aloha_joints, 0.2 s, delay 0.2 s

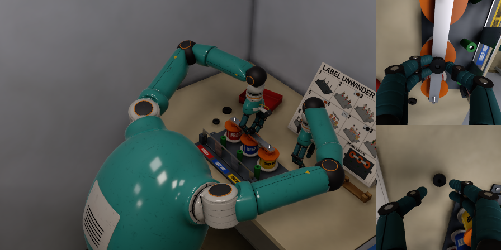R joints 111 44 -71 81 93 -93 -131, 564 -66 911, 0 1 -100, -98 -21 -1, 37, tips 0 -28 145, 12 26 146, -12 26 146. L joints 122 62 -77 110 -73 91 -99, 453 112 975, 0 1 -100, -100 -10 0, 20, tips 0 19 145, 12 -17 146, -12 -17 146. Torso joints 400. Base. Camera -437 -959 2104, 39 68 -63, 86 -51 -2
[2.135, 1.085, -1.343, 1.921, -1.276, 1.588, -1.728, 0.16, 0.000, 0.019, 0.145, 0.012, -0.017, 0.146, -0.012, -0.017, 0.146, 1.941, 0.766, -1.233, 1.411, 1.616, -1.631, -2.280, 0.29, 0.000, -0.028, 0.145, 0.012, 0.026, 0.146, -0.012, 0.026, 0.146, 0.400, 0.000, 0.000, 0.000]

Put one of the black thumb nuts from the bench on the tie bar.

[2.065, 1.065, -1.247, 1.914, -1.314, 1.647, -2.676, 0.05, 0.000, 0.015, 0.143, 0.012, -0.014, 0.145, -0.012, -0.015, 0.145, 1.939, 0.765, -1.234, 1.410, 1.616, -1.630, -2.281, 0.29, 0.000, -0.028, 0.145, 0.012, 0.026, 0.146, -0.012, 0.026, 0.146, 0.400, 0.000, 0.000, 0.000]
